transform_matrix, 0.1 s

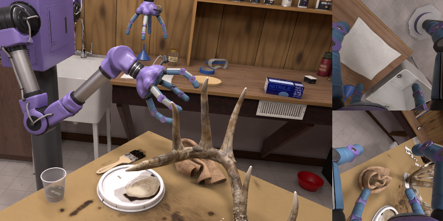R 695 -347 202, 88 -19 -45, -14 -98 13, 140, tips 0 -80 179, 80 0 179, 0 79 179, -80 0 179. L 444 406 298, 0 0 -100, 0 -100 0, 195, tips 0 110 179, 110 0 179, 0 -110 179, -110 0 179. Camera 698 -1289 583, -5 91 -41, 99 10 9
right matrix: 0.462 -0.143 0.875 0.695 0.048 -0.981 -0.186 -0.347 0.886 0.127 -0.446 0.202; gripper: 0.140; thumb: 0.000 -0.080 0.179; index: 0.080 0.000 0.179; middle: 0.000 0.079 0.179; ring: -0.080 0.000 0.179
left matrix: 1.000 0.000 -0.001 0.444 0.000 -1.000 0.003 0.406 -0.001 -0.003 -1.000 0.298; gripper: 0.195; thumb: 0.000 0.110 0.179; index: 0.110 0.000 0.179; middle: 0.000 -0.110 0.179; ring: -0.110 0.000 0.179

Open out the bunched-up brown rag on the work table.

right matrix: 0.561 -0.212 0.800 0.708 -0.068 -0.975 -0.211 -0.346 0.825 0.064 -0.562 0.199; index: 0.079 0.000 0.179; ring: -0.079 0.000 0.179
left matrix: 1.000 -0.001 0.000 0.444 -0.001 -1.000 0.000 0.406 0.000 0.000 -1.000 0.297
